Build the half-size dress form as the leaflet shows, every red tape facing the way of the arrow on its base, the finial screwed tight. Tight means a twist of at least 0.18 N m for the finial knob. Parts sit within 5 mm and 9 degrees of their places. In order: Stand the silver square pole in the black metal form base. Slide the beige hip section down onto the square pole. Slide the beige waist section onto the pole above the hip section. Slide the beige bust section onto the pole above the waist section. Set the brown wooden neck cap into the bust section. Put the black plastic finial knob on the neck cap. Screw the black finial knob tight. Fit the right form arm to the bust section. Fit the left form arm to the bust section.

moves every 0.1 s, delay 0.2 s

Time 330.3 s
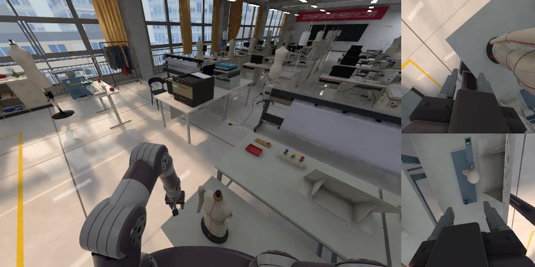C538 R664695229499600501431500427070e617585241 L469694335500600500600500501047e465570315

R507519478
R505514484
R503509489
R501504494
hold
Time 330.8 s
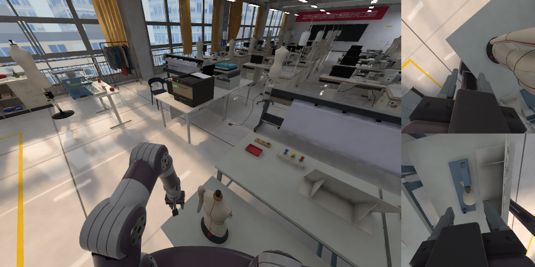C538 R668705217499600501431500427070e620599233 L469694335500600500600500501047e465570315

hold
hold
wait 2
R497499501
hold
hold
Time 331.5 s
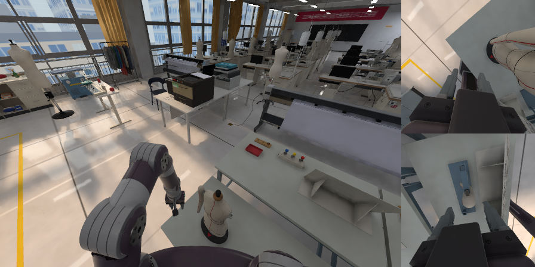C538 R669706216500600500431500427070e621601232 L469694335500600500600500501047e465570315

hold
R498505500
R498511500
R499517500
R498521500
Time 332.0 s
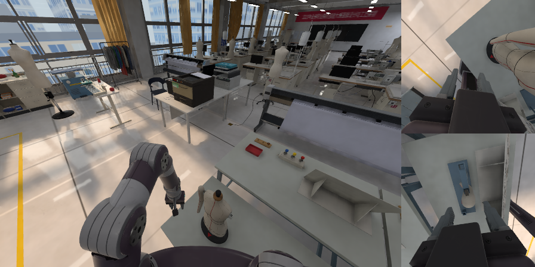C538 R668708216500600500431500427070e621601232 L469694335500600500600500501047e465570315

R498523500
R498523500
R498521500
R498518500
R498514500
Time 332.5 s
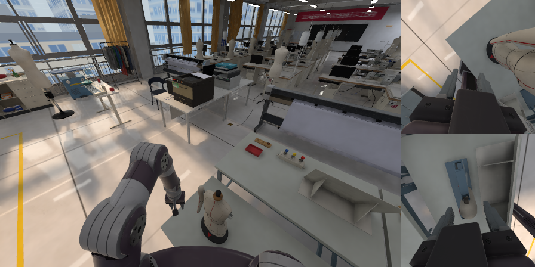C538 R667720216499600500431500427070e622612232 L469694335500600500600500501047e465570315

R499510500
R499505500
hold
hold
R499497500500500500488
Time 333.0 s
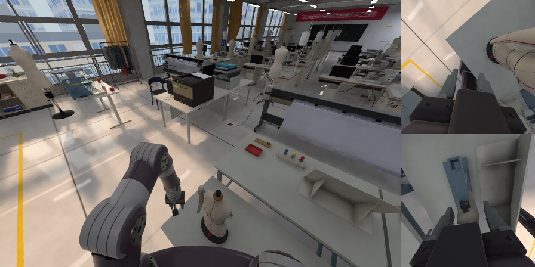C538 R667726216500600500431500427070e622619232 L469694335500600500600500501047e465570315

R499496500500500500480
hold
hold
R500499500500500500494
hold
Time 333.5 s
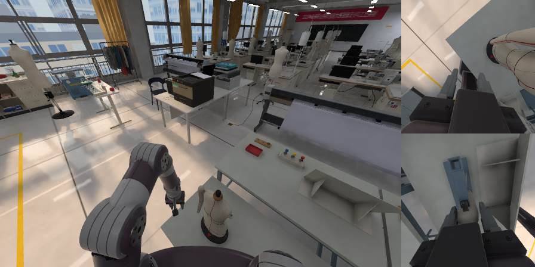C538 R667726216500600500431500427050e622618232 L469694335500600500600500501047e465570315

R499498500
hold
R499499500500500500486
hold
hold
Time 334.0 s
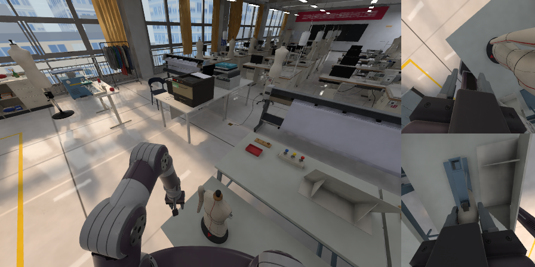C538 R667725216500600500431500427042e622618232 L469694335500600500600500501047e465570315

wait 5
R499498500
R499496500
R499494500
R499492500
R499492500
R499493500
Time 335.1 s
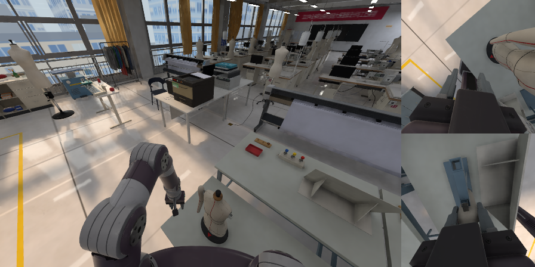C538 R667724216499600500431500427041e622617232 L469694335500600500600500501047e465570315

R499494500
R499494500
R499493500
R499493500
R499493500
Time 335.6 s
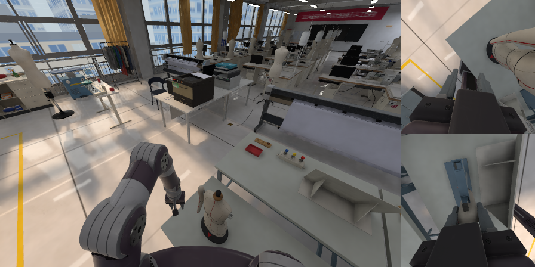C538 R668721216499600500431500427041e622614232 L469694335500600500600500501047e465570315

R499493500
R499493500
R499494500
R499494500
R499493500
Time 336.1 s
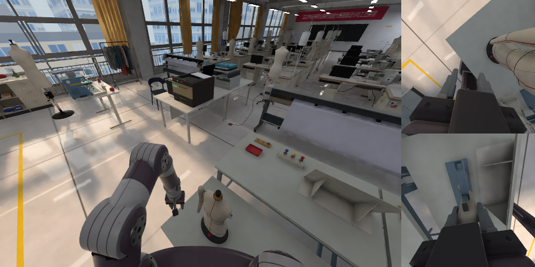C538 R668718216500600500431500427041e622611232 L469694335500600500600500501047e465570315

R499493500
R499495500
hold
R499498500
hold
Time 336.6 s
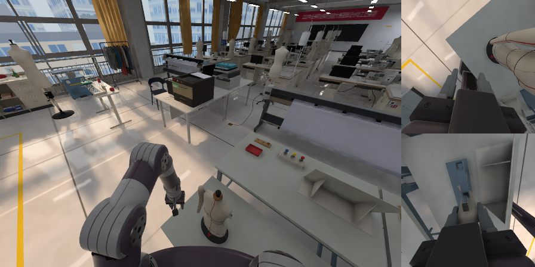C538 R668715216499600500431500427041e622608232 L469694335500600500600500501047e465570315

hold
R498495500
R497489501
R496484504500498499500
R494481507500496500500
R493481512500493500500
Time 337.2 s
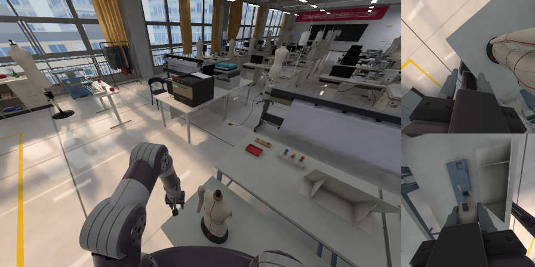C538 R667713216500600500431500427041e621606232 L469694335500600500600500501047e465570315

R491483519501489500500
R490485525501486501500
R490486529500484501500
R489488530500484500500
R488490529500485500500
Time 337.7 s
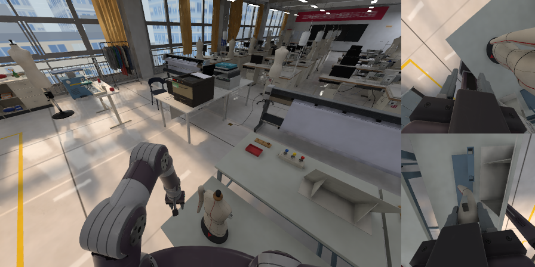C538 R664704224500600500444501417041e619594237 L469694335500600500600500501047e465570315

R487491527500484501500
R487492525501484501500
R487493524501485500500
R488493523500485500500
R486493523500484500500
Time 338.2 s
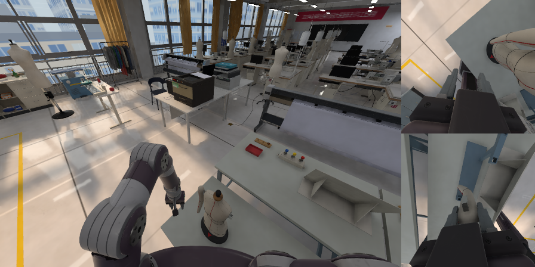C538 R658699240500600500472500404041e617585246 L469694335500600500600500501047e465570315

R486493523501484500500
R486494523501485501500
R486495522500485501500
R486495521500484500500
R486495521501484500500
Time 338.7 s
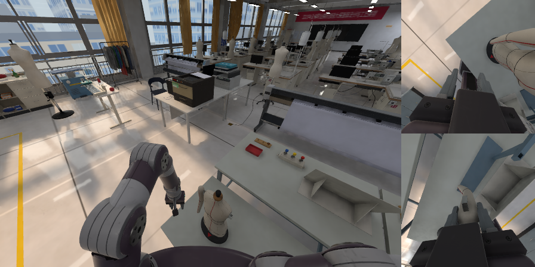C538 R651696253500600500502500400041e614579254 L470694335500600500600500501047e465570315

R485495521501485500500
R484495520500485500500
R483496519500484500500
R484496519500484500500
R484496519500485500500
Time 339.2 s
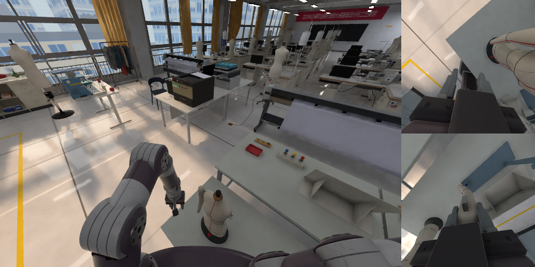C538 R643694265500600500531500405041e610575262 L470694335500600500600500501047e465570315

R482496518501485501500
R482497518501485501500
R482497518500485500500
R481497518500484500500
R482497517501484500500
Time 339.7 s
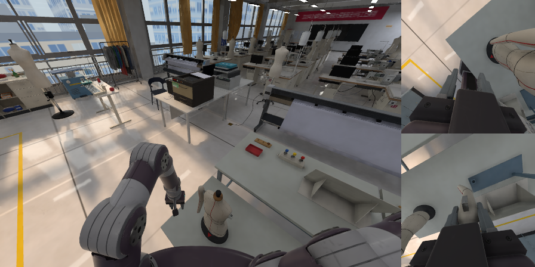C538 R634692275500600500558500419041e606571269 L470694335500600500600500501047e465570315

R482498517501485500500
R481498517500485500500
R481497517500484501500
R481497517501484501500
R480497517501485500500
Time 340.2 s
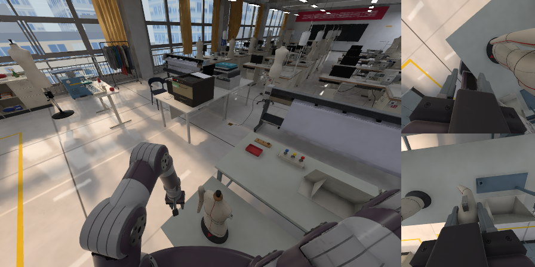C538 R625692286501600500580499440041e601569276 L470694335500600500600500501047e466570315

R479497516500485500500
R479497516500485500500
R479498516501484500500
R479498516501484500500
R478497515500485501500
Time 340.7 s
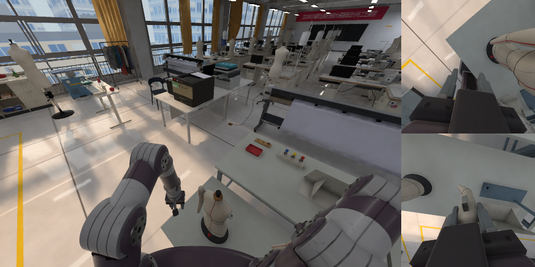C538 R614691295500600500594500466041e595567284 L470694335500600500600500501047e466570315

R477498515500485501500
R477499514501485500500
R476499514501484500500
R476499513500484500500
R475499513500484500500
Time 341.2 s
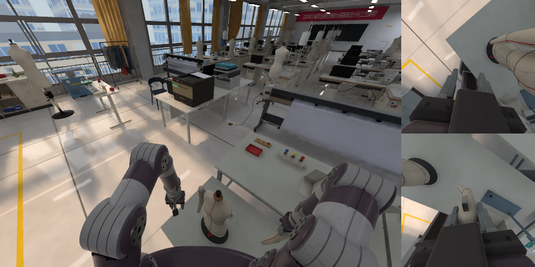C538 R602690304500600500600500495041e587566291 L470694335500600500600500501047e466570315

R475499514501485500500
R475499514501485501500
R476498514500484501500
R475498514500484500500
R474499514500485500500
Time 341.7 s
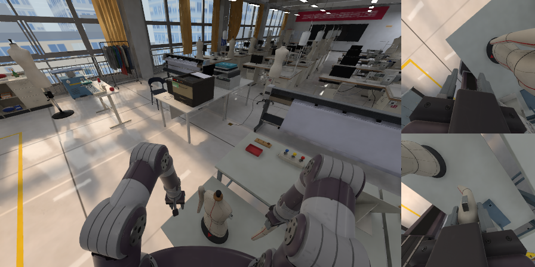C538 R589690312501600500597499526041e579565297 L470694335500600500600500501047e466570315

R474499513501485500500
R474499514501484501500
R474500514500485501500
R475500514500486500500
R478499513501487500500
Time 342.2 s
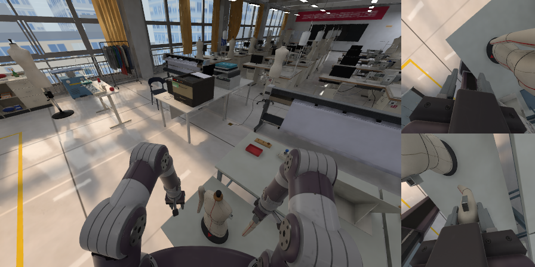C538 R576690320501600500584499554041e568565303 L470694335500600500600500501047e466570315

R482499510501489501500
R486499507500492501500
R490500504500495500500
R495500502
R498499500
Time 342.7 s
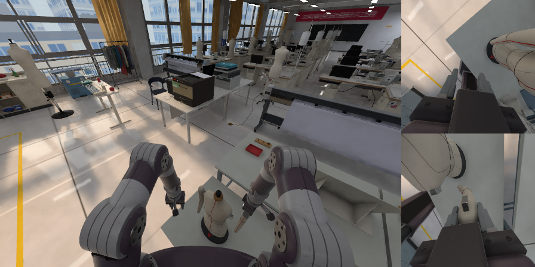C538 R565690326500600500570500571041e561566307 L470694335500600500600500501047e466570314

hold
hold
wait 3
R500499498
hold
hold
